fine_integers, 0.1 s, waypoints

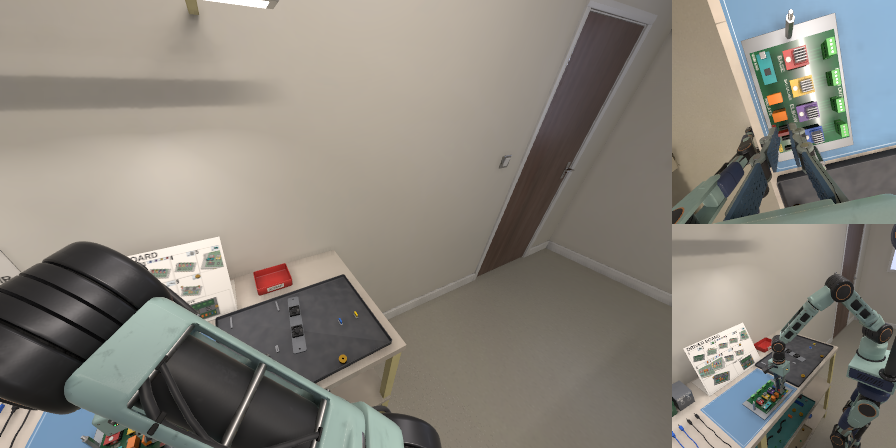R 376 379 64, 0 0 -100, 100 -1 0, 18. Base. Camera 1 96 741, 78 -38 -51, -44 -90 0
37642,37923,6376,-22290,-22137,-18,1757,0,0,0

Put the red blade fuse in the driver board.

37689,37789,5973,-22358,-22090,-22,0,-8,-9,0
